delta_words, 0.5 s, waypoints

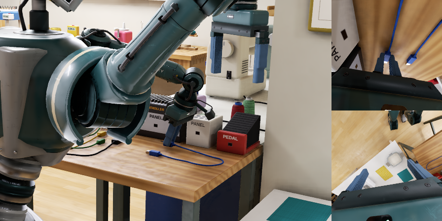R 143 168 1067, 0 100 0, -58 0 81, 110. L 27 472 1611, -30 94 17, -50 0 -87, 15. Base. Camera 501, 1 23 97, 100 -3 0

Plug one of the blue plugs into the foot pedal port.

R right 0 L right 35 up 57 near 13 cw 27 close 14 B500500500
